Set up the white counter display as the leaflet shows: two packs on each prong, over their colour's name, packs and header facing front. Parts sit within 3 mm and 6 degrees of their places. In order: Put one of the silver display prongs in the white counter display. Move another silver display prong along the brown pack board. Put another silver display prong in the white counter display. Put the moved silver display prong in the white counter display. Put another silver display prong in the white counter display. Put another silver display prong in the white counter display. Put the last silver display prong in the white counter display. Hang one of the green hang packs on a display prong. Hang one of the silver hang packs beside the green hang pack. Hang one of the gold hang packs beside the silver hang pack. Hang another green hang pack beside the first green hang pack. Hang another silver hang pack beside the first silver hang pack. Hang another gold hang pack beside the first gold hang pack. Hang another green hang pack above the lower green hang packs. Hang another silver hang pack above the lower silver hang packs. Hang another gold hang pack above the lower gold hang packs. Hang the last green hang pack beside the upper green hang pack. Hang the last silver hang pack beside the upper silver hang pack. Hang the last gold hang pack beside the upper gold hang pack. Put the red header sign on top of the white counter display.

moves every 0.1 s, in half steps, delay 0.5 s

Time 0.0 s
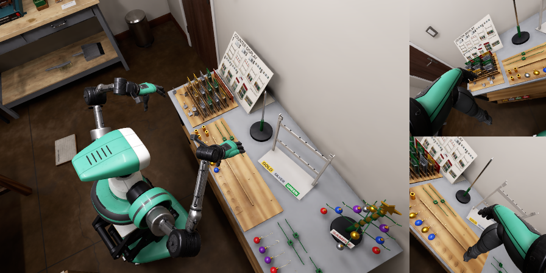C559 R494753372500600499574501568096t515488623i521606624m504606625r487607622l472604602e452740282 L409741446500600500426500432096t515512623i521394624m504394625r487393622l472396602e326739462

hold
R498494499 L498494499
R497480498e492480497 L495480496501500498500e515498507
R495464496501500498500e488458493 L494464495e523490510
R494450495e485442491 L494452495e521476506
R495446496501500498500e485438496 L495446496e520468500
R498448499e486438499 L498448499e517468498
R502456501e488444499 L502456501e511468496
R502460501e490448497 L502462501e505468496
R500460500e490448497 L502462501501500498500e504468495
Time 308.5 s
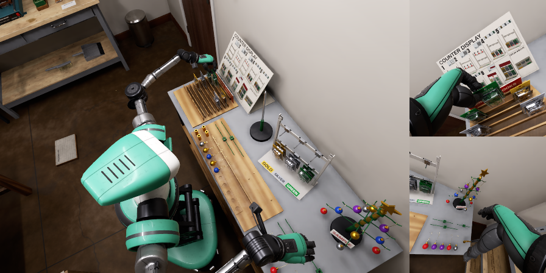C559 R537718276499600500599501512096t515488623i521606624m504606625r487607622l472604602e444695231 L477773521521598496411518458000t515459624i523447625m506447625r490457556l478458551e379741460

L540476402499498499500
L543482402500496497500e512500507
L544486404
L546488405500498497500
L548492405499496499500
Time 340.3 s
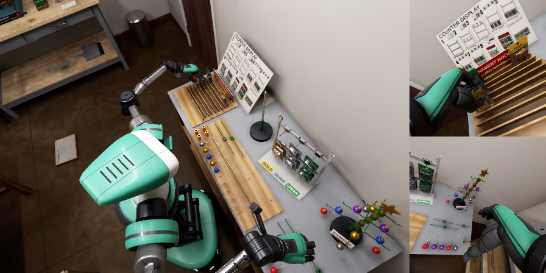C559 R537718276500600500599501512096t515488623i521606624m504606625r487607622l472604602e443695231 L450799530520598497411517458016t515469624i524438625m507438625r490459566l479461559e370748456

Lt500496500i500503500m500505500
Lt500496500i500503500m500505500
Lt500496500i500504500m500504500
Lt500496500m500500499
Lt500501500i500504500
Lt500501500i500504501
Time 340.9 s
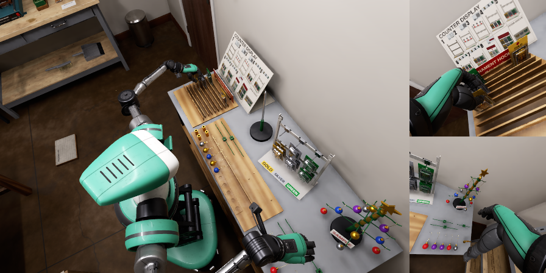C559 R537718276500600500599501512096t515488623i521606624m504606625r487607622l472604602e443695231 L450799530520598497411517458004t515463624i524442625m507446625r490459566l479461559e370748456

Lt500498499i499500500
Lt500492498i499502498m499504499r500500499l500500499
Lt501487496i498504497m499506498r500500497l500500497
Lt502485495i499506497m499507497
Lr500500497l501499497
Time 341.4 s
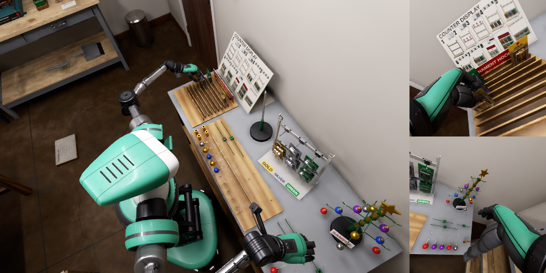C559 R537718276500600500599501512096t515488623i521606624m504606625r487607622l472604602e443695231 L450799530520598497411517458000t515461625i524446626m507446625r490459566l479461559e370748456

Lt501487495m500507496r500500497l501499498
Ll501499498
Lr500500497l500500498
hold
Lr500499497l500500498
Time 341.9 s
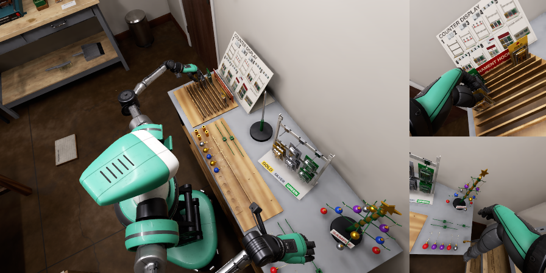C559 R537718276500600500599501512096t515488623i521606624m504606625r487607622l472604602e443695231 L450799530520598497411517458000t515458624i524446625m506447625r490459562l479460556e370748456

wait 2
L501496499m498508496r499499498l500499499
L501492499
L500490500
L500488500
L499486499
L499484499
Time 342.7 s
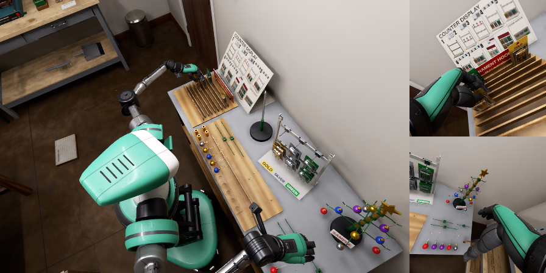C559 R537718276500600500599501512096t515488623i521606624m504606625r487607622l472604602e443695231 L450799530520598497411517458000t515458624i524446625m507447625r490458557l479459552e370747456

L500478500
L500470500
L500458500
L500448500
L505442490
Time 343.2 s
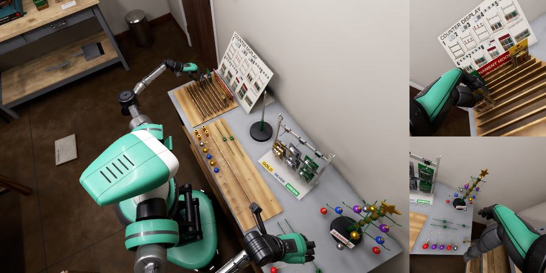C559 R537718276499600500599501512096t515488623i521606624m504606625r487607622l472604602e443695231 L450796530520598497411517458000t515458624i524446625m505447625r490458556l478459551e369747455

L512438478
L526442454
L538450432e478490485
L545462417
L548470411501498499500
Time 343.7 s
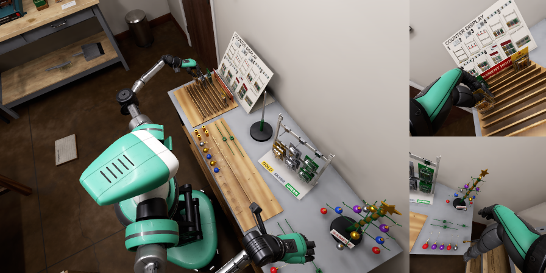C559 R537718276500600500599501512096t515488623i521606624m504606625r487607622l472604602e443695231 L450785530520598497411517458000t515458624i524446625m505447625r490458556l478459551e369744455

L551478408501496499500
L554478408
L554480408500498497500
L555484410500496497500e503484500
L555486410500496497500i498505498r500499499l500500499e508488506
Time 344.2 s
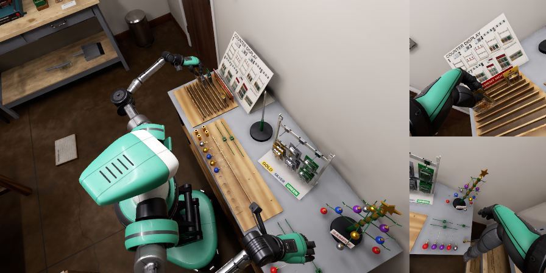C559 R537718276500600500599501512096t515488623i521606624m504606625r487607622l472604602e443694231 L460772514520598498411517457000t515458624i524446625m505447625r490458556l478459551e363739451

L555484410500496497500e517488512
L555484410500496497500e525488518
L554488408501496499500e536494524
L555486410501496499500e544498530
L555488410501494499500e558504536
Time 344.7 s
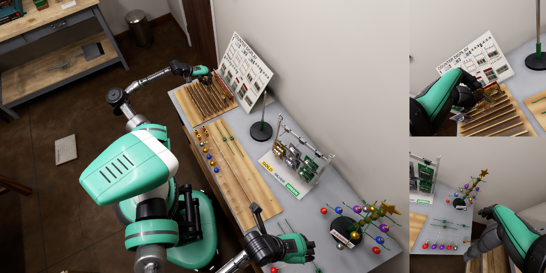C559 R537718276499600500599501512096t515488623i521606624m504606625r487607622l472604602e443695231 L474767489522598500413519454000t515458624i524446625m505447625r490458556l478458551e363734451

L555488410500494497500
L557488411502496496500
L557488411503496497500
L558488410501496499500
L558488410501494499500
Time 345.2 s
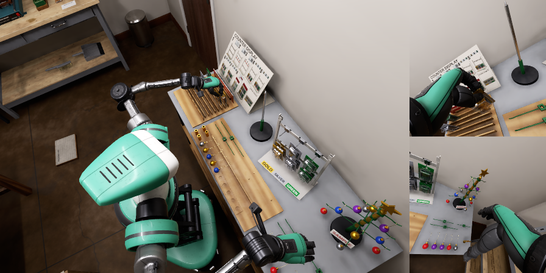C559 R537718276499600500599501512096t515488623i521606624m504606625r487607622l472604602e443695231 L489763464524597502415522451000t515458624i523446625m505447625r490457555l478458550e373733458

L557488411503494497500t500487495m500509495
L557488411503496497500
L558488410503496497500e645528479
L561490410503496497500e640518465
L561490410503496497500e629510453
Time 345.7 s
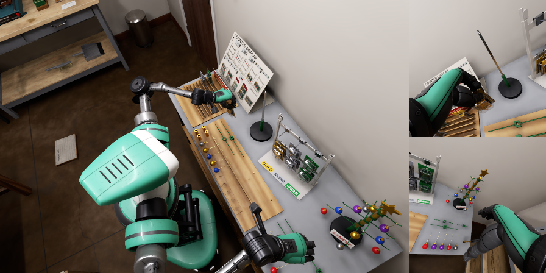C559 R537718276500600500599500512096t515488623i521606624m504606625r487607622l472604602e443695231 L505760439526596505418524448000t515458624i523446625m505447625r490457555l478458550e402737467

L561490413501496499500e618504442
L561492413500496497500e608500431
L565494414502496496500e597498428
L568494417503496497500i500505498e586494425
L569494427e570492429
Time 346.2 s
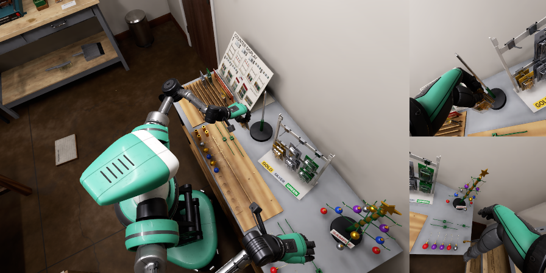C559 R537718276500600500599501512096t515488623i521606624m504606625r487607622l472604602e443695231 L522757412528596508422528444000t515458624i523446625m506448625r490457555l478458550e440744460

L567496443502498496500e554492435
L560500468e535494453
L551496490500498497500
L534498504
L520500509
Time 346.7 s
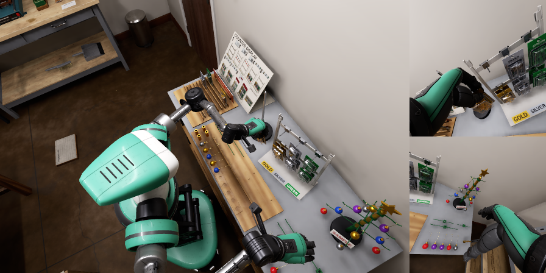C559 R537718276500600500599501512096t515488623i521606624m504606625r487607622l472604602e443695231 L540755389529595511425529441000t515458624i524446625m506447625r490457555l478458550e465743440

L510500507
hold
hold
hold
hold
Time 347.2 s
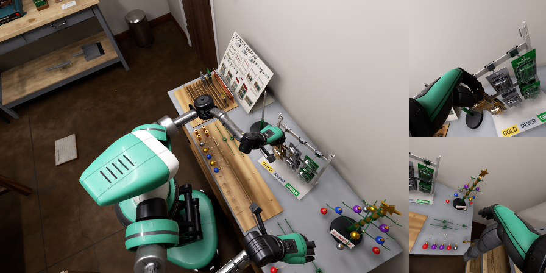C559 R537718276500600500599501512096t515488623i521606624m504606625r487607622l472604602e443695231 L552755385530595512426531440000t515458624i524446625m506447625r490457555l478458550e471742432

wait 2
L504500504504508499500
L508502509509516497500
L511502512
L512500513
L512498510
L511500509
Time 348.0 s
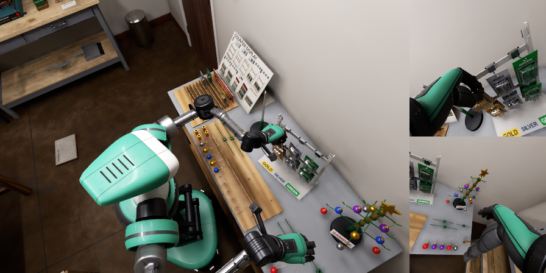C559 R537718276499600500599501512096t515488623i521606624m504606625r487607622l472604602e443695231 L553755386530595512426531441000t515458624i524446625m506448625r490457555l478458550e470742433

L510500507499502501500
L510502507
L508502509496500504500
L507502507496498507500
L506500503496494507500
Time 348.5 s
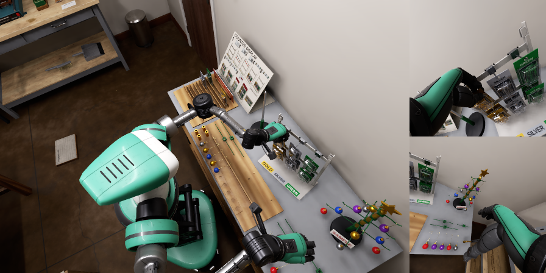C559 R537718276499600500599501512096t515488623i521606624m504606625r487607622l472604602e443695231 L556756389532594513422534447000t515458624i524446625m506448625r490457555l478458550e469742435

L504500502494490505500
L501500501496492504500
L500500500
hold
hold
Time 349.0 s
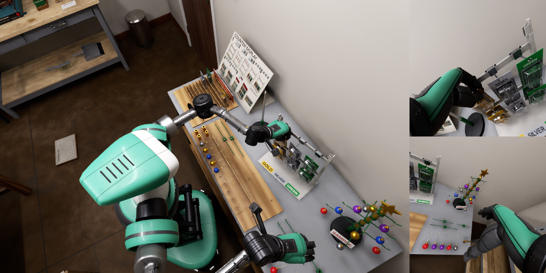C559 R537718276500600500599501512096t515488623i521606624m504606625r487607622l472604602e443695231 L558756391527596511421528445000t515458624i524446625m506447625r490457555l478458550e470742433

hold
Lt500504500i500501500m500501500l501500500
Lt501503499i500501500m500501500
Lt502503499i500500499m500501500
Lt502503499i500499500m500500499
Lt501506500i500499500
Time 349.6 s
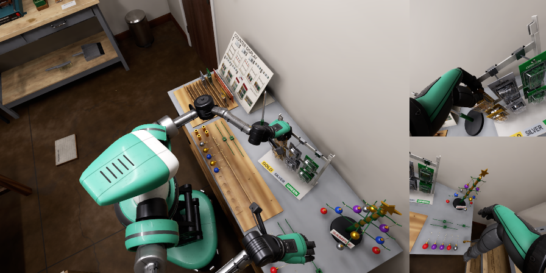C559 R537718276499600500599501512096t515488623i521606624m504606625r487607622l472604602e443695231 L559757391525596510423526442000t515458624i524446625m506447625r490457555l478458550e471742432

Lt499509501
Lt497506501m500500501
hold
hold
hold
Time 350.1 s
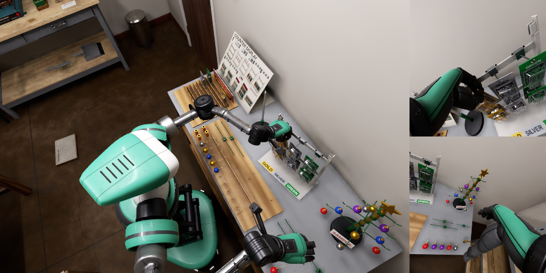C559 R537718276499600500599501512096t515488623i521606624m504606625r487607622l472604602e443695231 L559757391525596510423526442003t517464623i524445625m506448624r490457555l478458550e471742432

hold
hold
hold
hold
hold
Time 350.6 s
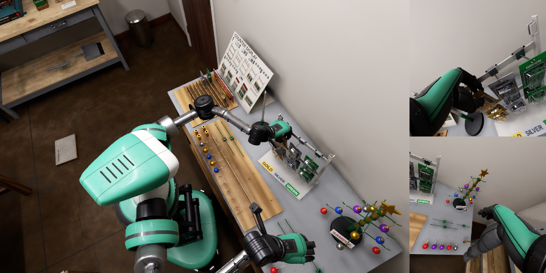C559 R537718276499600500599501512096t515488623i521606624m504606625r487607622l472604602e443695231 L559757391525596510423526442009t514470624i524445625m506448625r490457555l478458550e471742432

hold
hold
hold
hold
hold
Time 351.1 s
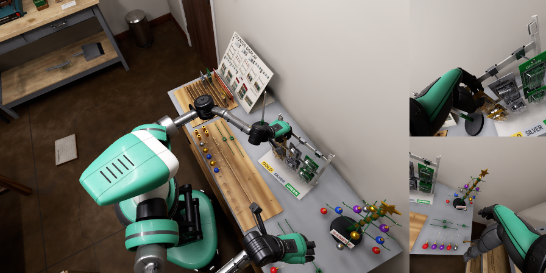C559 R537718276499600500599501512096t515488623i521606624m504606625r487607622l472604602e443695231 L559757391525596510423526442009t514470624i524445625m506448625r490457555l478458550e471742432

hold
hold
hold
hold
hold
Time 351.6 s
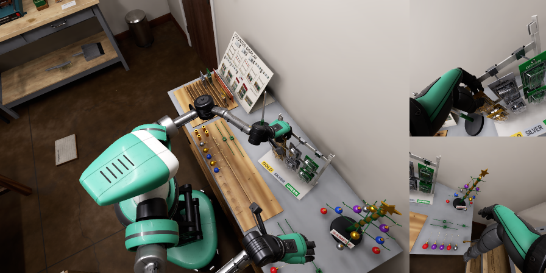C559 R537718276499600500599501512096t515488623i521606624m504606625r487607622l472604602e443695231 L559757391525596510423526442009t514470624i524445625m506448625r490457555l478458550e471742432

hold
hold
hold
hold
hold
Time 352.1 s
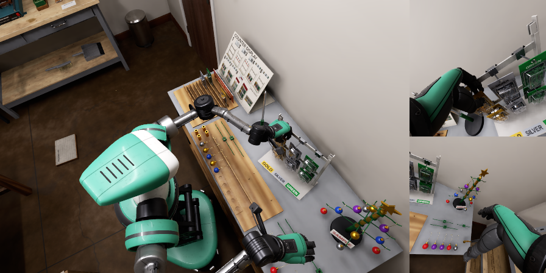C559 R537718276499600500599501512096t515488623i521606624m504606625r487607622l472604602e443695231 L559757391525596510423526442009t514470624i524445625m506448625r490457555l478458550e471742432

hold
hold
hold
hold
hold
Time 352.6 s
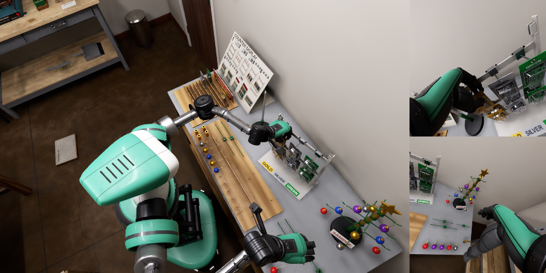C559 R537718276499600500599501512096t515488623i521606624m504606625r487607622l472604602e443695231 L559757391525596510423526442009t514470624i524445625m506448625r490457555l478458550e471742432

hold
hold
hold
hold
hold
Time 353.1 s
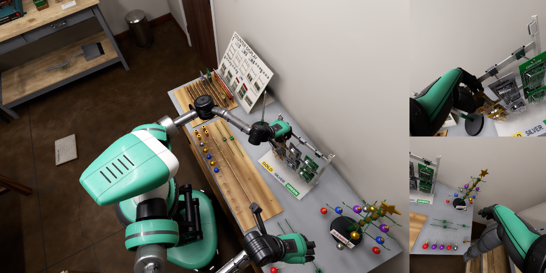C559 R537718276499600500599501512096t515488623i521606624m504606625r487607622l472604602e443695231 L559757391525596510423526442009t514470624i524445625m506448625r490457555l478458550e471742432

hold
hold
hold
hold
hold
